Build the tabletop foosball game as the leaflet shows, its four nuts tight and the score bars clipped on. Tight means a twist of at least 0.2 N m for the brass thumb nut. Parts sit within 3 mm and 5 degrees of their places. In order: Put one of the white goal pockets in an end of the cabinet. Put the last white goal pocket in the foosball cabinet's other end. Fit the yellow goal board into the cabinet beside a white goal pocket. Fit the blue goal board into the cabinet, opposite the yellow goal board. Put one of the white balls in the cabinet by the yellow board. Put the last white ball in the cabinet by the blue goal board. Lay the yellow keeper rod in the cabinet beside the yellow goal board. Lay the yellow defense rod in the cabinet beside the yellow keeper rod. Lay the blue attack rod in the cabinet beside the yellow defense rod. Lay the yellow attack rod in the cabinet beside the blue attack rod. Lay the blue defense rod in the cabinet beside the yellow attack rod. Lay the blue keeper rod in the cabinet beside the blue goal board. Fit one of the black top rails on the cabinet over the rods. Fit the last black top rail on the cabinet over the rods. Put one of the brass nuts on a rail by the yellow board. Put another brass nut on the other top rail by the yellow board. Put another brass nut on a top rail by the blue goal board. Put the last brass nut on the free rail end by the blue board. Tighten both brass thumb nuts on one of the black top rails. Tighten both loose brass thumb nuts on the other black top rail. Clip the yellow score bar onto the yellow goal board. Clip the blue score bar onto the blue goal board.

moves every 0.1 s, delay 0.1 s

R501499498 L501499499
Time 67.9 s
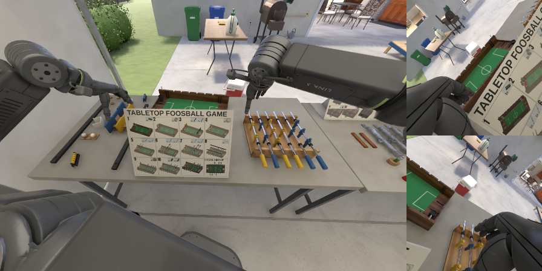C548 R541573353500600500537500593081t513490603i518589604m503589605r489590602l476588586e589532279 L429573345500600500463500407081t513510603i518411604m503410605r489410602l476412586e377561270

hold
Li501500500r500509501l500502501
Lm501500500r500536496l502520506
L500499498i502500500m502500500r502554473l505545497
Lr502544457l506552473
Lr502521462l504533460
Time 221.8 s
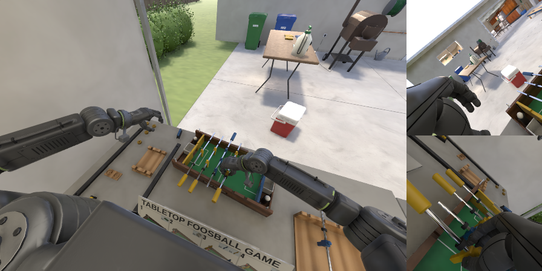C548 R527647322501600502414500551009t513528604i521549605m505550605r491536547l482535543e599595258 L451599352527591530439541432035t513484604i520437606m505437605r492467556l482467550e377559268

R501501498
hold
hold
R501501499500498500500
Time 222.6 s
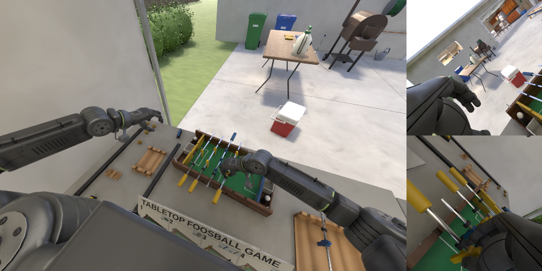C548 R527648322502600504412500548009t513528604i521549605m505550605r491536547l482535543e599596258 L451599352527591530439541432035t513484604i520437606m505437605r492467556l482467550e377559268

R500507498
R500507498501500499500t502520493
R500507499502500499500
R500507499503500498500
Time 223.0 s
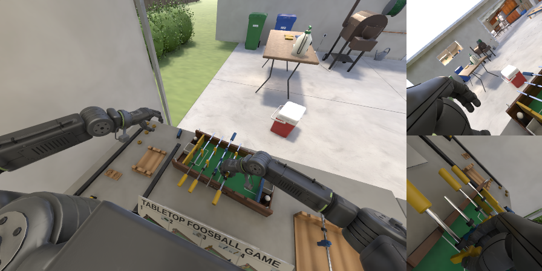C548 R527651322502600504412500548009t513528604i521549605m505550605r491536547l482535543e598597257 L451599352527591530439541432035t513484604i520437606m505437605r492467556l482467550e377559268

R500506499503500498500
hold
hold
hold
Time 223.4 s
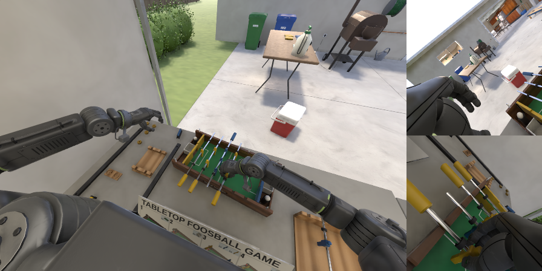C548 R527653322504600507412500548009t513528605i521550605m505550605r491536547l482535543e598598257 L451599352527591530439541432035t513484604i520437606m505437605r492467556l482467550e377559268

hold
Rt501510497i499495498m500495498
R501500498t500499500i500499500m500499500
R501499498i500501500m500501500
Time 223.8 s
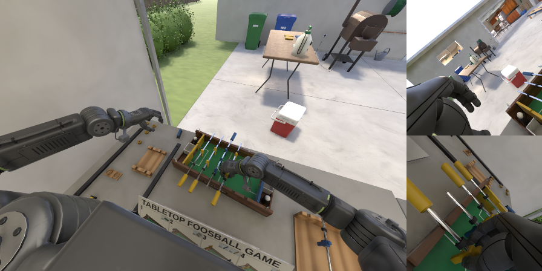C548 R527653322505600507412501548009t513528605i521550605m505550606r491536547l482535543e598598257 L451599352527591530439541432035t513484604i520437606m505437605r492467556l482467550e377559268

R500498498t500498500i500501500m500501500
R500495498t500498500i500502500m500502500
R501491499500500501500t500497500i500502500m500502500
R501485499499500501500t500492500i499508500m500508499r500498502l500500502
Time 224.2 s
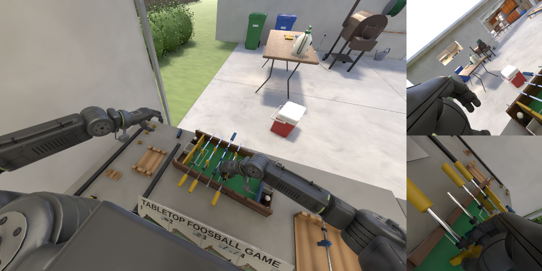C548 R527653322505600507412501548014t513526605i521552606m505552606r491536547l482535543e598598257 L451599352527591530439541432035t513484604i520437606m505437605r492467556l482467550e377559268

R501478500498500502500i499509500m500508499r500498503l500499503
R500469500496500502500i499506500r500498504l500498505
R500463500495500503500m500502500r500499505
R500463499496500503500l500500502
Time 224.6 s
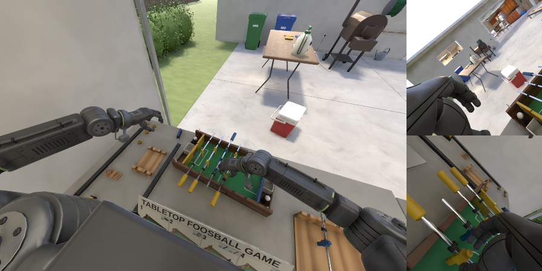C548 R527647322503600505412500548029t512519605i520561606m505560605r491534550l482534546e599595258 L451599352527591530439541432035t513484604i520437606m505437605r492467556l482467550e377559268

R500468498497500503500r500501503l501500501
R500479498r500500502l501500501
hold
R501496499499500500500r500500501l500500501
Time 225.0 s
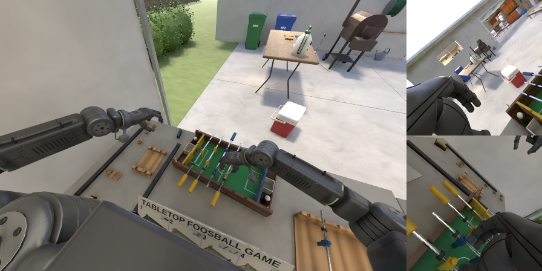C548 R527636322500600501412500548030t512518605i520561606m505561605r491534554l482533549e601591259 L451599352527591530439541432035t513484604i520437606m505437605r492467556l482467550e377559268

Rl500500501
hold
hold
B500503500
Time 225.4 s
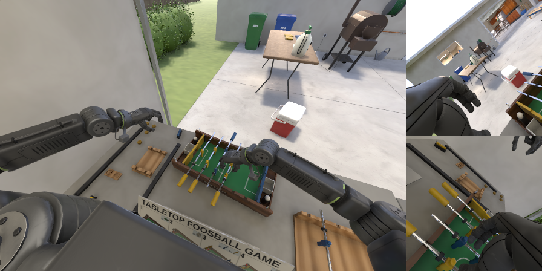C548 R527635322500600500412500548030t512518605i520561606m505561605r492534555l482533550e601591260 L451599352527591530439541432035t513484604i520437606m505437605r492467556l482467550e377559268

B500511501
B500523501
B500536501
B500546502
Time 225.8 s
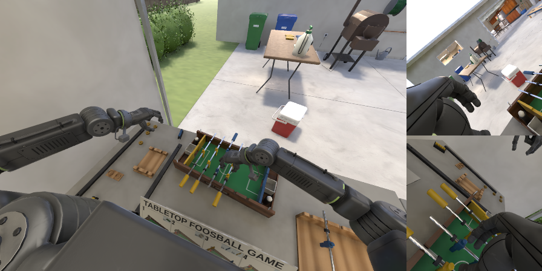C548 R526635322500600500412499548030t512518605i520561606m505561605r492534556l482533550e599591261 L451598353527591530439540432035t513484604i520437606m505437605r492467556l482467550e375559268

B500553502
B500557502
B500558502
B500556503
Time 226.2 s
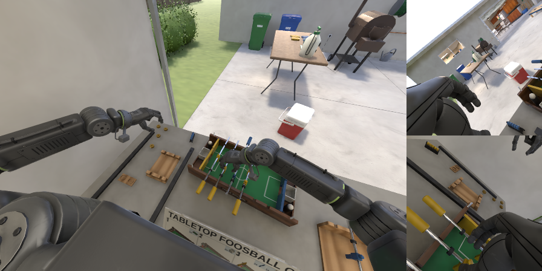C548 R527635322500600500412500548030t512518605i520561606m505561605r492534556l482533550e601591260 L451599352527591530439541432035t513484604i520437606m505437605r492467556l482467550e377559268

B500550502
B500543502
B500533501
B500521501
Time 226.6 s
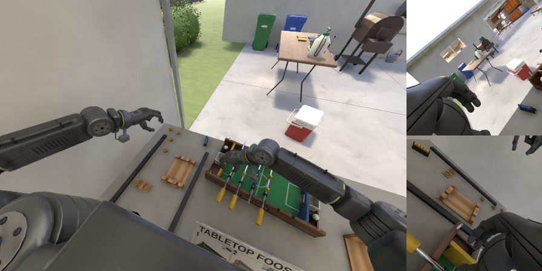C548 R528635322501600500412500548030t512518605i520561606m505561605r492534556l482533550e602591259 L452599352528591530439541432035t513484604i520437606m505437605r492467556l482467550e378559267

hold
hold
hold
hold
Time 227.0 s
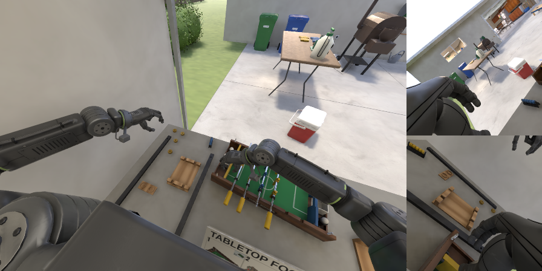C548 R528635322500600500412500548030t512518605i520561606m505561605r492534556l482533550e602591259 L452599352527591530439541432035t513484604i520437606m505437605r492467556l482467550e377559268

hold
hold
hold
hold
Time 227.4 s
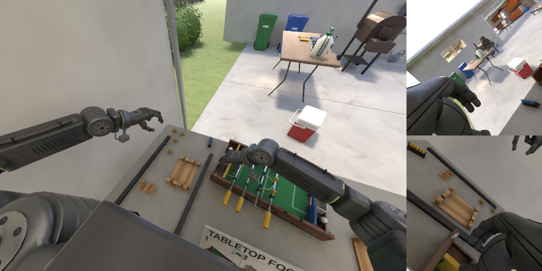C548 R527635322500600500412500548030t512518605i520561606m505561605r492534556l482533550e601591260 L451599352527591530439541432035t513484604i520437606m505437605r492467556l482467550e377559268

R504498497500501500500
R513492492500508500500
R526486484500517500500
R548486471500530500500
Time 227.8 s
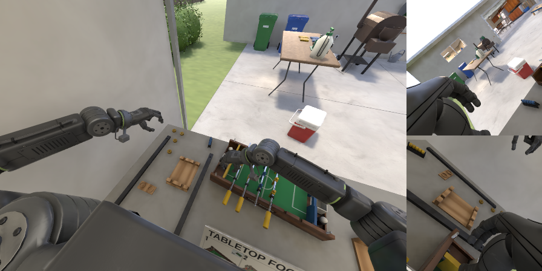C548 R527635322500600500412500548030t512518605i520561606m505561605r492534556l482533550e601591259 L451599352527591530439541432035t513484604i520437606m505437605r492467556l482467550e376559268

R566490459500541500500
R579494453500549500500
R584496452500553500500
R584497452500554500500
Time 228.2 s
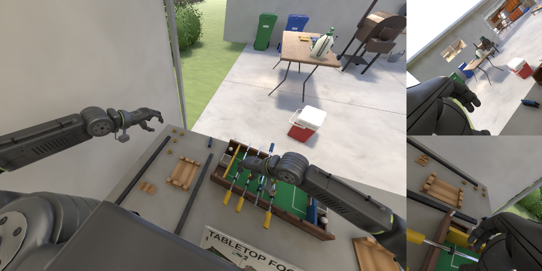C548 R546631311500600500439500579030t512518605i520561606m505561605r492534556l482533550e614588240 L451599352527591530439541432035t513484604i520437606m505437605r492467556l482467550e377559268

R583498451500554500500
R581498447500554500500
R580498443500555500500
R578498439499555499500
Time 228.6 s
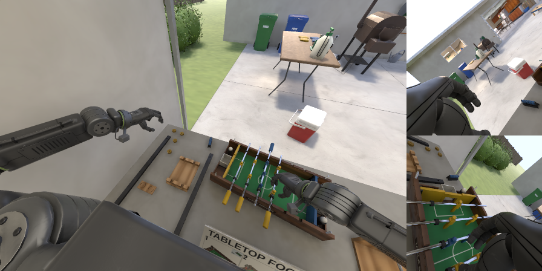C548 R573630295499600500495500600030t512518605i520561606m505561605r492534556l482533550e622580213 L451599353527591530439541432035t513484604i520437606m505437605r492467556l482467550e376559268

R576499437499555499500
R574500436499554499500
R572502434499554499500
R569502431500554499500e490445472
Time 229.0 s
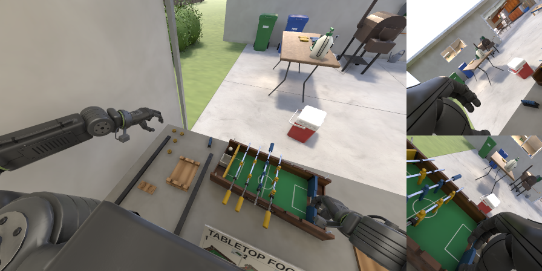C548 R597630276499600500554500584030t512518605i520561606m505561605r492534556l482533550e623561195 L451599353527591530439541432035t513484604i520437606m505437605r492467556l482467550e376559269

R567502428499554499500e488449474
R565502425499553499500e485457477
R563503423499553499500e485462479
R562504421499552499500e485468482
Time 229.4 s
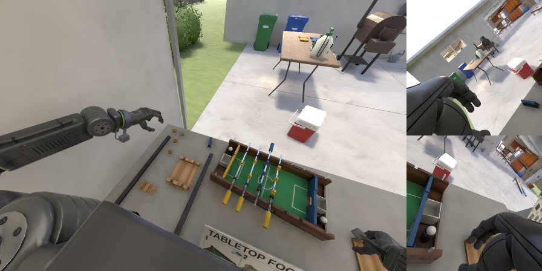C548 R619631254499600501592500540030t512518605i520561606m505561605r492534556l482533550e620543186 L451599353527591530439541432035t513484604i520437606m505437605r492467556l482467550e376559268

R560505421499551499500e487473487
R553510427499546499500
R544515437499539499500
R531521455499528499500
